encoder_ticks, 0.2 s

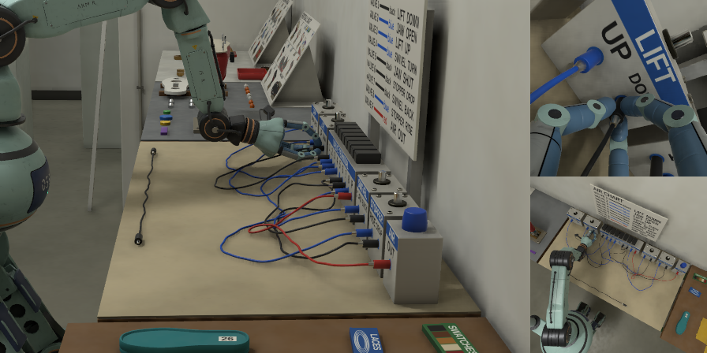R joints -27 63 94 23 -61 51, 657 262 832, 96 11 -26, 23 -85 47, 8, tips 0 -12 145, 10 5 145, -11 6 146. Torso joints 280. Base. Camera 401 -1763 1344, 7 96 -28, 100 -6 2
1745,2766,3114,2309,1359,2630,8,0,-12,145,10,5,145,-11,6,146,280,0,0,2048

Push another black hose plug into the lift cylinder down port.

1744,2765,3113,2311,1363,2628,0,0,-13,145,9,5,145,-10,6,146,280,0,0,2048
